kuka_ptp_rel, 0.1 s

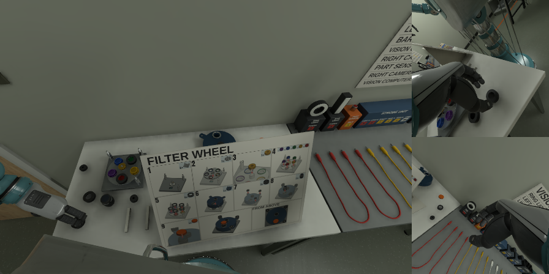R joints 41 56 5 99 70 -98 -12, 471 -438 343, 0 0 -100, 92 39 0, 34, tips 15 22 124, 24 71 125, 6 71 125. L joints -43 57 26 105 99 -77 -103, 195 426 53, 0 0 -100, 2 100 0, 44, tips 15 -17 124, 24 -76 125, 6 -76 125. Torso joints 370. Base. Head 10 52. Camera 122 14 619, 60 11 -79, 18 -98 0

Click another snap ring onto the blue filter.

R: GRIP(34.1)
L: PTP_REL {A1 0.29, A2 -0.05, A3 -0.50, A4 -0.23, A5 -0.14, A6 0.20, A7 -0.14}
L: GRIP(43.8)
